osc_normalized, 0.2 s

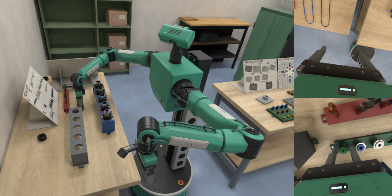R 627 -319 48, 0 0 -100, 0 -100 0, 43. L 437 548 306, 0 0 -100, 0 -100 0, 110. Base. Camera 640 979 960, -33 -76 -56, -94 34 9

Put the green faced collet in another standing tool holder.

[-0.002, 0.000, -0.002, 0.003, 0.000, 0.003, 0.84, 0.000, 0.000, 0.000, 0.000, 0.000, 0.000, -1.00, 0.000, 0.000, 0.000]
